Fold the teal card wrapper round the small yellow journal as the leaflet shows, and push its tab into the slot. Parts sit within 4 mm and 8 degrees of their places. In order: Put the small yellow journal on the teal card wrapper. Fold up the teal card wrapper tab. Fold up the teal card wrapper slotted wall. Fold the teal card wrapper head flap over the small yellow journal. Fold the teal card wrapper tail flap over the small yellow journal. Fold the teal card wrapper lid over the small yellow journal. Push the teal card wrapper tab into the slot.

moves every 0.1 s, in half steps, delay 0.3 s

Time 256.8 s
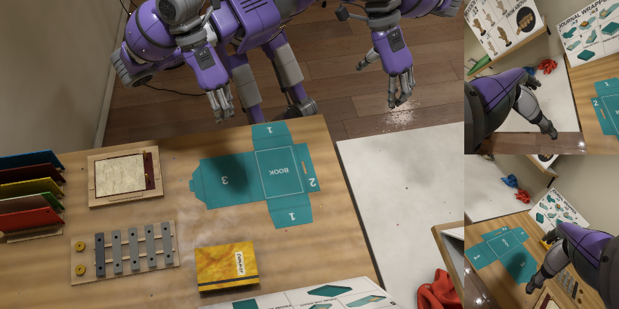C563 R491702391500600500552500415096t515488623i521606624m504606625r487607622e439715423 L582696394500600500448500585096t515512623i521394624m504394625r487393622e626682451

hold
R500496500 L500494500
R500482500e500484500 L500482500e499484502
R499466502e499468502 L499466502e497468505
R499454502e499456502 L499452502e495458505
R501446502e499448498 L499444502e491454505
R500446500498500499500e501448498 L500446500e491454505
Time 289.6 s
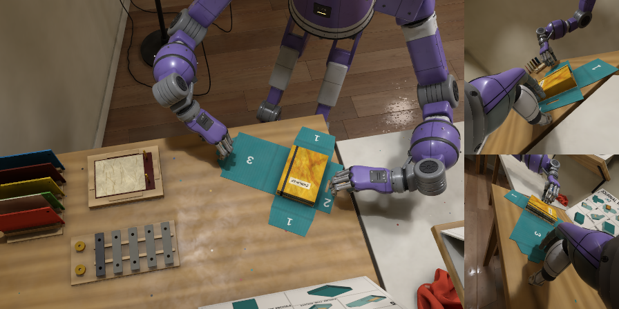C563 R490765394508600495584491447053t515506625i521573625m504573625r488573622e468739476 L574765362455589504589546491031t515482625i521436625m504436625r488435622e643743422

Rt500512500m500497500 Lt501492498i500507499m500504499
Rt500512500 Lt500496500i500501500m500501500
R500502500t500503499i500497499m500498499 L500502500t500493498i500502499m500501499
R505512497498500499500t501512497i500493498m500496499 L496512501t499500500i500497500m500499500
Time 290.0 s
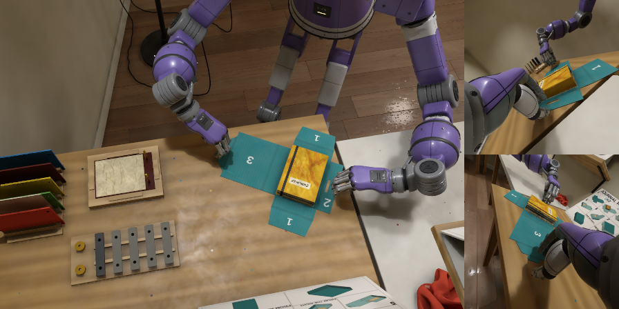C563 R490765394508600495584491447027t515521625i521563626m504564626r487563622e468739476 L574765362455589504589545491016t515471624i521441625m504440625r488440622e643743422

R509522494497500495500t500504500i500501500m500499500 L492520502t500499500
R509522494t500506499i500498500m500499500 L492520502t500501501
R505512497501500502500t501511497i500495498m500497499 L496514501
R504506499t499498500i500502500m500501500
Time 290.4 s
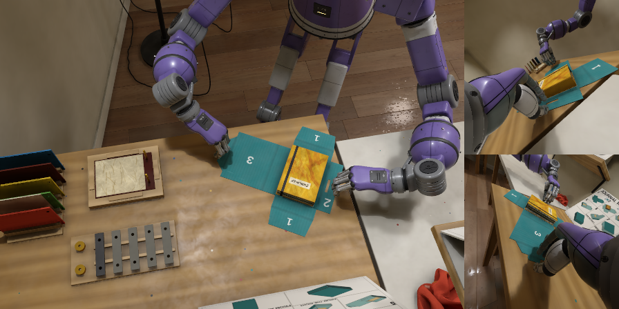C563 R491767394508599495584490447014t516531623i521558624m504561625r487562622e469740477 L574766363455589504589545491010t515466623i521441625m504441625r488440622e642744422

Rt499497502
Ri500506502m500503501
hold
R499500498 L498502501t500502501
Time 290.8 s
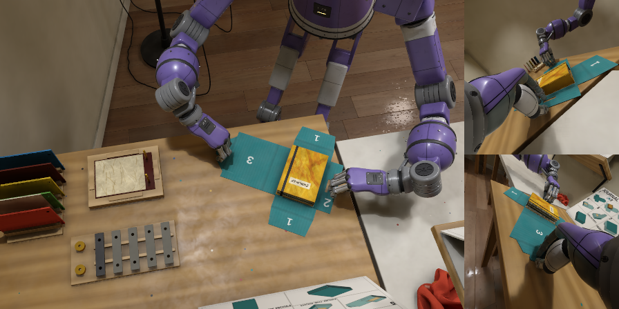C563 R492770393508600495584490447008t516536622i521558624m504560625r487562622e470740477 L573768363455589504589545491010t515465624i521440625m504440625r488440622e641744423

R507500496t500497500 L492502502
R515502494 L486502504
R517502493t500498500 L485502504t500503501
R516502491 L486502504
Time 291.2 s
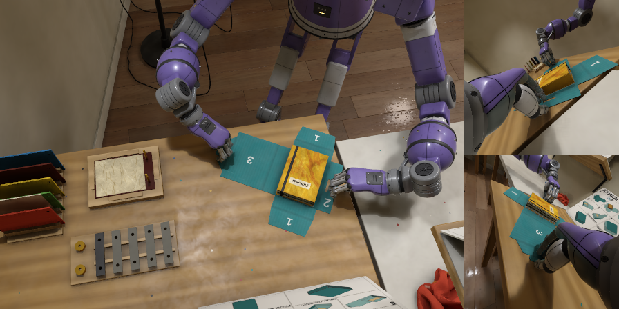C563 R492769393508600495584490447015t515532624i521562625m504562625r487562622e470740476 L572768363455589504589545491010t515465624i521440625m504440625r488440622e641744423

R512502493502500501500t500501500 L490502503
R507504496503500503500
R503504497503500505500t500506499
R504502499504500507500t501508499 Lt501498499
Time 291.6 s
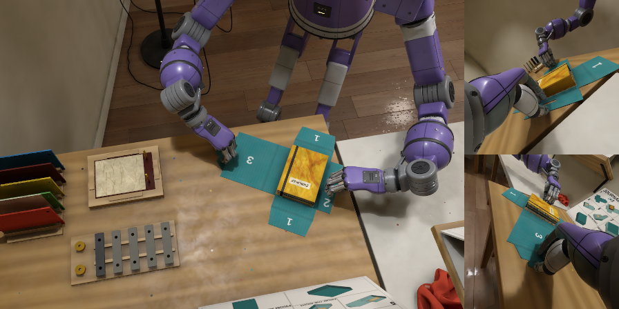C563 R495769391507600496584492447021t514526625i521562625m504562625r487562622e471741474 L570768363455589504589545491014t514469625i521440625m504440625r488440622e641745423

Rt501508499
Rt501509499 Lt501497499
R503502497500500500500t502510498
Rt502511498
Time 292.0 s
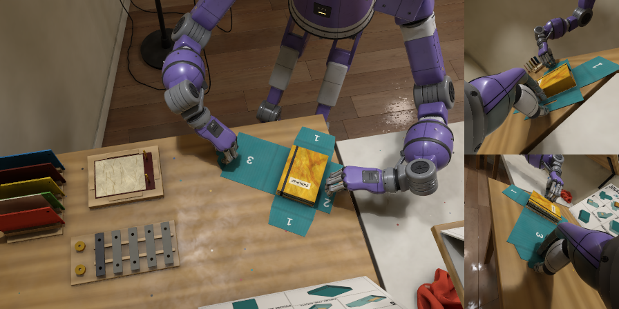C563 R495769392503600498584496446020t514527625i521562625m504562625r487562622e471740473 L570768363455589504589545491014t515469625i521440625m504440625r488440622e641745422

Rt502512498 Lt501496499
Rt502513497 Lt501495499
R503500497502500501500
R503500497503500505500t502514496 Lt501494499
R505500497504500507500t503514496
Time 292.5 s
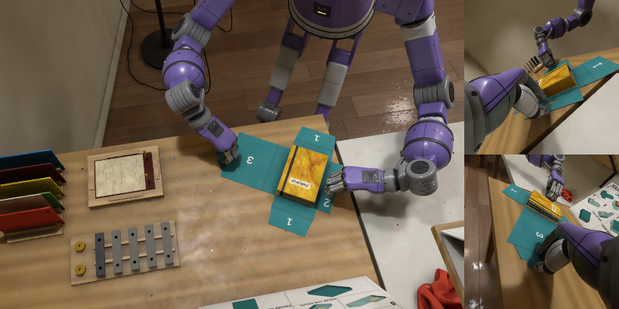C563 R495769391502600498584497446020t514527626i521562625m504562625r487562622e471740473 L570768363455589504589545491014t515469625i521440625m504440625r488440622e641745422

R506500498506500507500t503515496 Lt501493499
R506500498506500507500t503515496
R506502498506500507500t503515496
R505502497506500509500t503516495 L496506501t501493498
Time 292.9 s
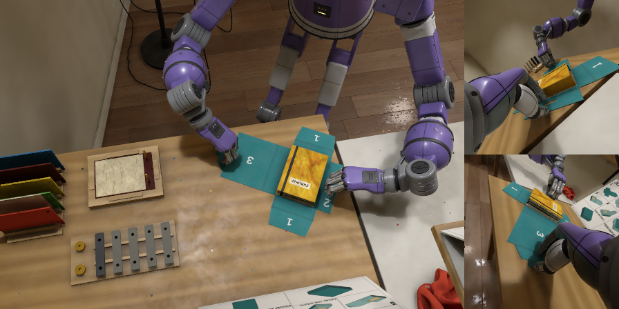C563 R495769391498600501584502446019t514528625i521562626m504562625r487562622e471739471 L571768363455589504589545491013t515469625i521440625m504440625r488440622e641745422

R505502497507500511500
R505502497507500512500t504516495 L500506500t502493498
R508502498510500514500t504516495i500499500 L500504500t502493499
R508504498510500514500 L499504498
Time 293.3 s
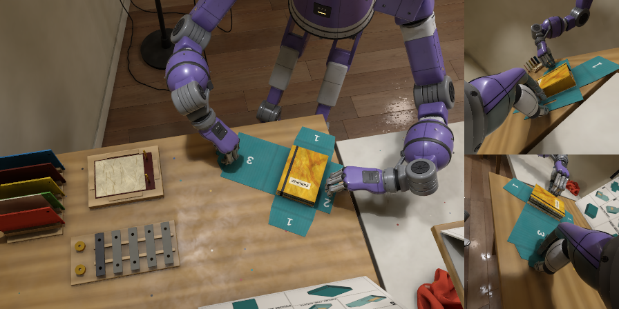C563 R495769391491599506584510446017t514530625i521562626m504562625r487562622e471737469 L571768363455589504589545491012t515467625i521440625m504440625r488440622e641745422

R508504498510500514500 L499502498
R506502498507500511500 Lt501495499
R506502498 L498502501
R502500499497500495500t503509497 Lt500496499
